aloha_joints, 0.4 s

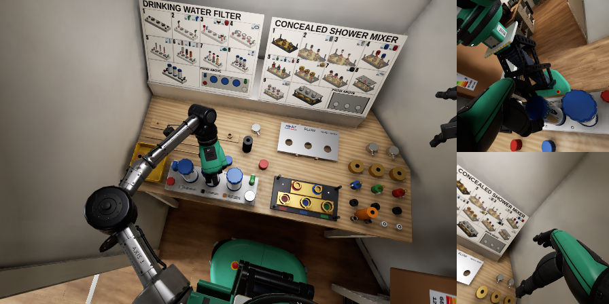R joints -31 138 48 94 94 -53 49, 586 -208 465, 21 0 -98, 98 0 21, 96, tips 15 -12 123, 21 106 124, 4 106 125, -13 107 122, -28 104 102. L joints 96 60 -105 85 122 -102 -127, 401 316 178, 0 1 -100, 88 47 0, 47, tips 15 -16 124, 24 -79 125, 5 -79 125, -10 -40 63, -21 -40 57. Torso joints 330. Base. Camera 204 191 1023, 30 9 -95, 25 -97 -1
[1.681, 1.043, -1.826, 1.485, 2.128, -1.776, -2.214, 0.49, 0.015, -0.016, 0.124, 0.024, -0.079, 0.125, 0.005, -0.079, 0.125, -0.010, -0.040, 0.063, -0.021, -0.040, 0.057, -0.536, 2.403, 0.844, 1.647, 1.636, -0.933, 0.848, 1.00, 0.015, -0.012, 0.123, 0.021, 0.106, 0.124, 0.004, 0.106, 0.125, -0.013, 0.107, 0.122, -0.028, 0.104, 0.102, 0.330, 0.000, 0.000, 0.000]

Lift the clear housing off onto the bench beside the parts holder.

[1.668, 1.344, -1.796, 1.694, 2.216, -1.310, -1.512, 0.34, 0.019, -0.059, 0.109, 0.021, -0.055, 0.120, 0.006, -0.056, 0.118, -0.010, -0.040, 0.059, -0.020, -0.041, 0.054, -0.538, 2.402, 0.843, 1.648, 1.635, -0.931, 0.848, 1.00, 0.015, -0.012, 0.123, 0.021, 0.106, 0.124, 0.004, 0.106, 0.125, -0.013, 0.107, 0.122, -0.028, 0.104, 0.102, 0.331, 0.000, 0.000, 0.000]
